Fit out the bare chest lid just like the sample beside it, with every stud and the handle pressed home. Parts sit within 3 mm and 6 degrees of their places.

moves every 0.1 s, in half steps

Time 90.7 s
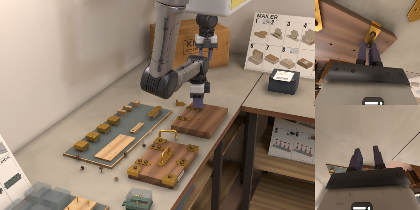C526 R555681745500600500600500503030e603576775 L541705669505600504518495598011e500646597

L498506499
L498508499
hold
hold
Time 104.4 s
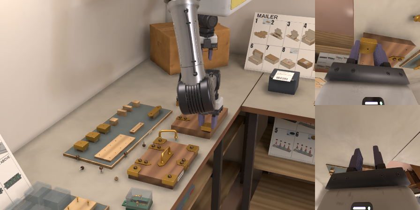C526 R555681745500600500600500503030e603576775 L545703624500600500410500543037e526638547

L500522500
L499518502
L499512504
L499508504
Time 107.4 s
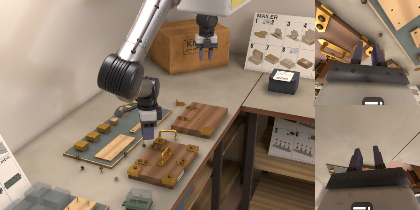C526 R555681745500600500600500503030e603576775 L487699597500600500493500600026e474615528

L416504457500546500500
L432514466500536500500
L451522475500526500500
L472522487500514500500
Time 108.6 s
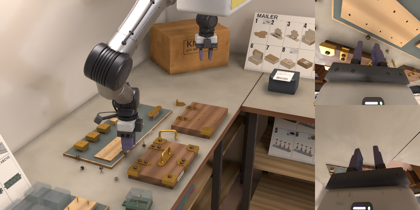C526 R555681745500600500600500503030e603576775 L473704590500600500519500598026e466607526

L500506500
L500512500
L500520500
L500526500
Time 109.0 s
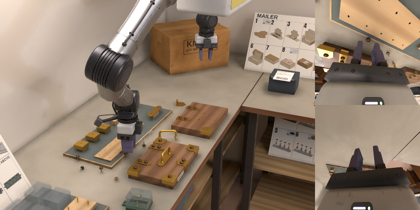C526 R555681745500600500600500503030e603576775 L473708590500600500519500598026e467609527

L500528500
L500522500
L500514500
L500508500
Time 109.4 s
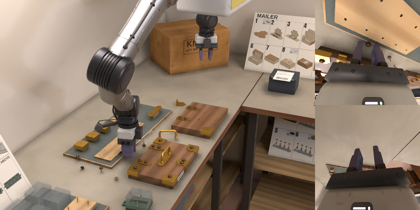C526 R555681745500600500600500503030e603576775 L473712590500600500519500598026e468611529

hold
hold
L500498500500500500481
hold
hold
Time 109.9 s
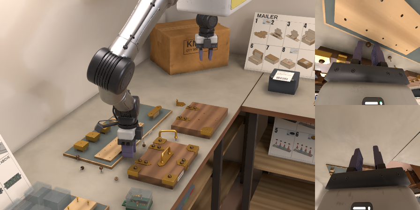C526 R555681745500600500600500503030e603576775 L473712590500600500519500598026e468611529

hold
hold
hold
hold
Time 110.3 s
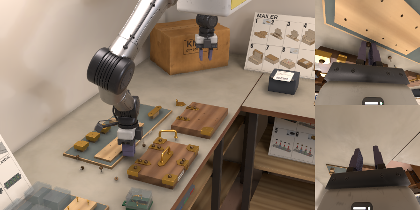C526 R555681745500600500600500503030e603576775 L473712590500600500519500598011e468611529

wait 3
L500492500
L500482500
L500466500
L500454500
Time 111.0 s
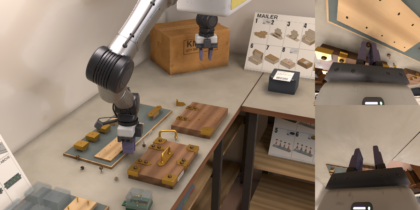C526 R555681745500600500600500503030e603576775 L473708590500600500519500598011e467609528

L500446500
L507446504
L529458514
L555476527
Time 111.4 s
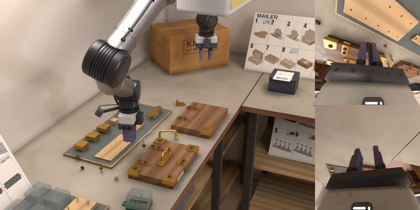C526 R555681745500600500600500503030e603576775 L476697591499600500519500598011e466605524

L583494540
L599504547
L605508548
L601508547
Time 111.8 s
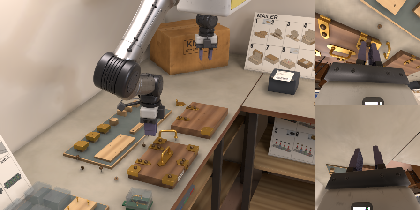C526 R555681745500600500600500503030e603576775 L495697600500600500519500598011e473616530

L599508547
L597510546500498500500
L597510546
L599506547
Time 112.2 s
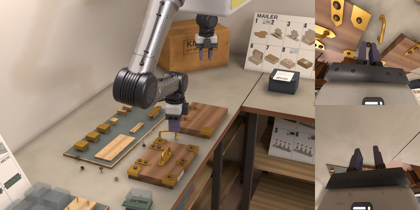C526 R555681745500600500600500503030e603576775 L516699610500600500518500598011e484629539

L599504547
L597504546
L596506546
L590506544
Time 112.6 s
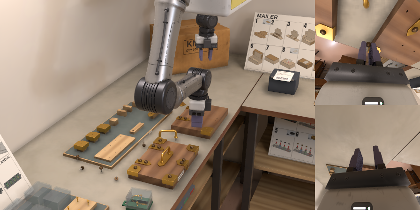C526 R555681745500600500600500503030e603576775 L537700619500600500518500598011e499639549

L568506532
L542504519
L519502507
hold
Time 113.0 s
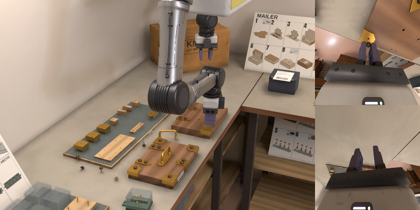C526 R555681745500600500600500503030e603576775 L548701625500600500518500598011e507642555

L500498500
L500498500
hold
L501500498
hold
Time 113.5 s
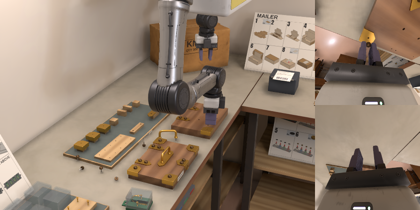C526 R555681745500600500600500503030e603576775 L548701624500600500518500598011e507642555

hold
hold
L500502500501500504500
L500504500501500511500
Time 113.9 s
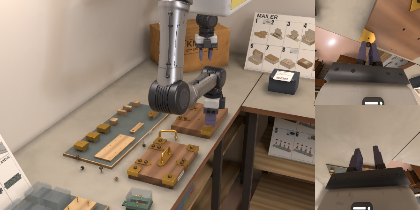C526 R555681745500600500600500503030e603576775 L548701624497600500518500598011e507642555

L500508500501500513500
L500512500500500515500
L498516499
L499516502501500504500
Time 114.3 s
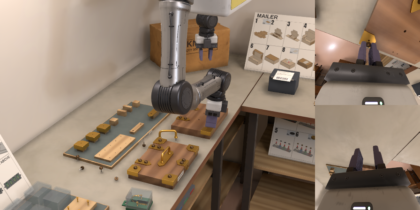C526 R555681745500600500600500503030e603576775 L548704624489599501518501598011e509643556

L499512502
hold
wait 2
L500506500
hold
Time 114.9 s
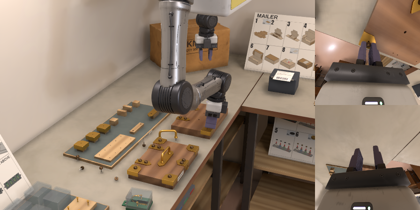C526 R555681745500600500600500503030e603576775 L548704624489599501518501598011e509643557

hold
hold
hold
L500502500
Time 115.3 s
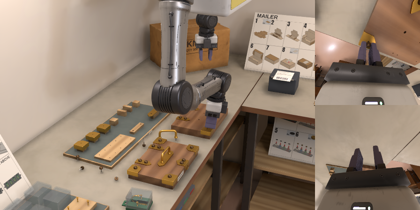C526 R555681745500600500600500503030e603576775 L548704625489599501518501598011e509643557

L500498500
L500490500
L500482500
L500484500
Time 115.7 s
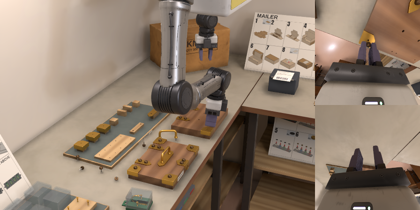C526 R555681745500600500600500503030e603576775 L548702625489599501518501598011e509643556

L501490498
hold
L500498500
hold
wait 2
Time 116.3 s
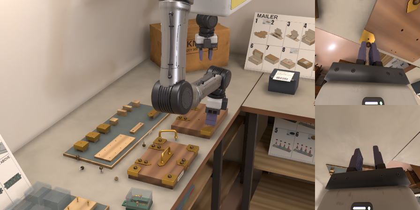C526 R555681745500600500600500503030e603576775 L548701624489599501518501598011e509643556

hold
hold
L500502500503500503500
L500504500508500508500
L502508501513500512500
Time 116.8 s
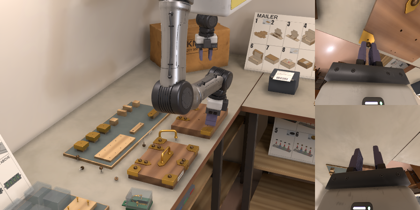C526 R555681745500600500600500503030e603576775 L548702625485599505518498598011e509643556

L502512501515500512500
L500514500513500507500
L500516500505502503500
L500512500
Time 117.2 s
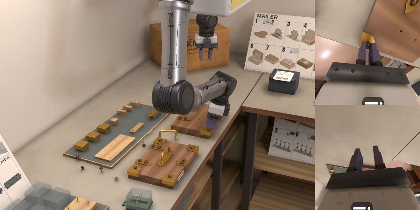C526 R555681745500600500600500503030e603576775 L548705625480597512519492598011e510642555

L499508502
hold
hold
hold
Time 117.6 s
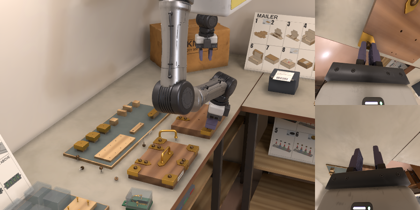C526 R555681745500600500600500503030e603576775 L548705625480597512519492598011e510642555

L500506500
hold
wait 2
L502504501
L502500501
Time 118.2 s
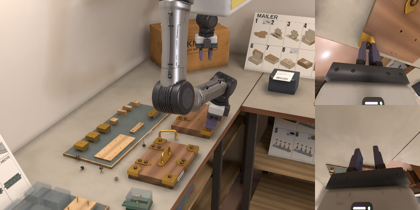C526 R555681745500600500600500503030e603576775 L548705625480597512519492598011e510642555

L500492500
L500484500
L498484499
L500490500
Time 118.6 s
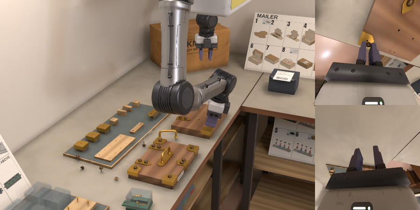C526 R555681745500600500600500503030e603576775 L548702625480597512519492598011e510642554

hold
L500498500
L500498500
hold
hold
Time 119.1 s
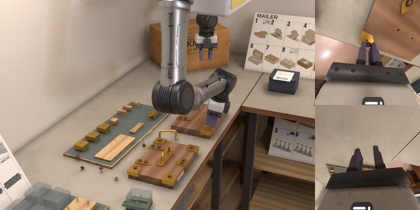C526 R555681745500600500600500503030e603576775 L548702625480597512519492598011e510642554

L502500501
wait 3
L500502500501500498500
L500506500501500496500
L500510500502500494500
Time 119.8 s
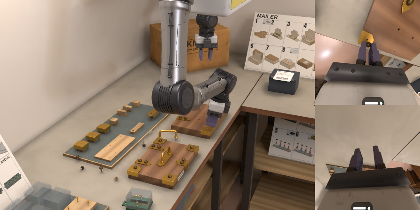C526 R555681745500600500600500503030e603576775 L548702625482598512519492598011e510642554

L500514500502500494500
L500516500502500494500
L500514500
L500508500
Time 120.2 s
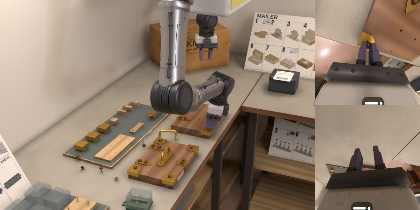C526 R555681745500600500600500503030e603576775 L548705625485598513519490598011e509642554

hold
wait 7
L502504501
L502498501
L502490501
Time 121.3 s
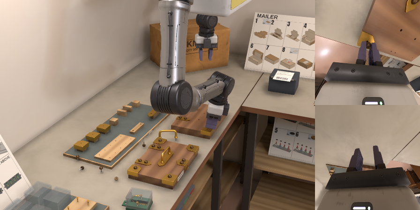C526 R555681745500600500600500503030e603576775 L548704625485598513519490598011e509642554

L501484498
L499486498
L500490500
hold
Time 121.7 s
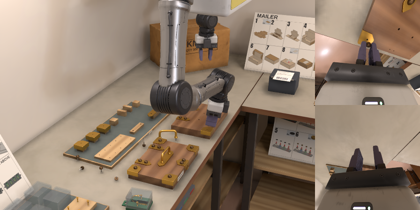C526 R555681745500600500600500503030e603576775 L548702625485598513519490598011e508642553

hold
L500500500
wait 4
L500502500499500502500
L500506500499500504500
L500512500500500506500
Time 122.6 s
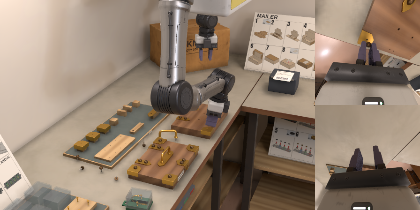C526 R555681745500600500600500503030e603576775 L548702625484598512519491598011e509642554

L500514500
L500516500499500502500
L500514500
L500508500
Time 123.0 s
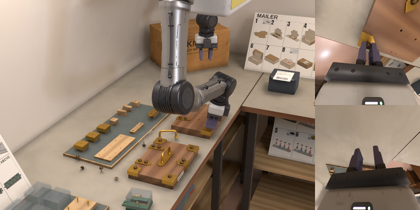C526 R555681745500600500600500503030e603576775 L548705625481597513519491598011e510642554

L500508500
hold
hold
L502508501
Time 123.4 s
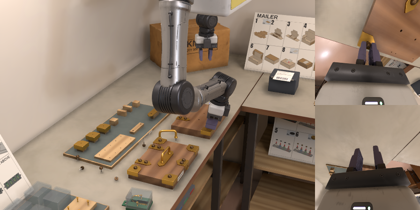C526 R555681745500600500600500503030e603576775 L548705625481597513519491598011e510642554

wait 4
L502506501
L500504500
L500502500
L500498500
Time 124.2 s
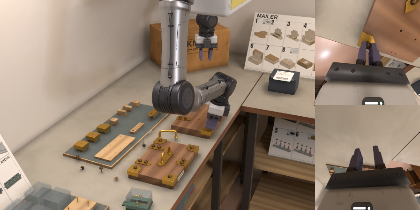C526 R555681745500600500600500503030e603576775 L548705625481597513519491598011e510642554

L498496501
L496496501
hold
L498502499
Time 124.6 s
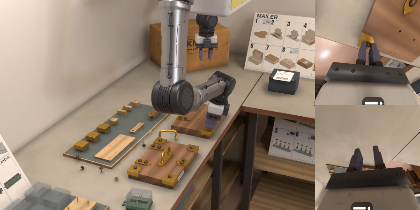C526 R555681745500600500600500503030e603576775 L547704625482598513519491598011e509642554

L500506500
L500508500
hold
L500502500
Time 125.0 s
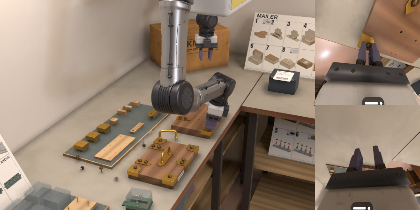C526 R555681745500600500600500503030e603576775 L547705625482598512519491598011e509642554

L500502500
hold
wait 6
L498502499
hold
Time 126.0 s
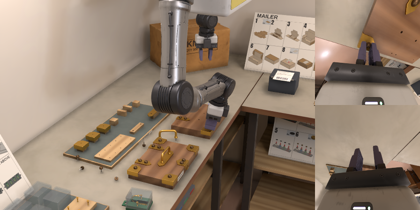C526 R555681745500600500600500503030e603576775 L547706625482598513519491598011e509642554

L498504499
L500504500
L502506501
hold
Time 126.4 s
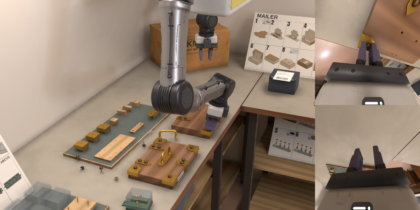C526 R555681745500600500600500503030e603576775 L547706625482597513519491598011e509642555

hold
L502502499
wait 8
L502500501
L502500501500500500514
L502500501500500500505
hold
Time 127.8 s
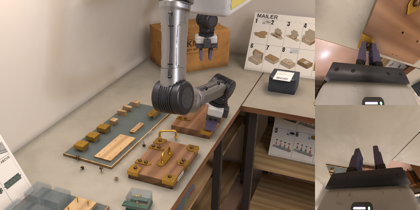C526 R555681745500600500600500503030e603576775 L547707625481597513519491598014e510642555

hold
L500498500
L500496500
L498492499
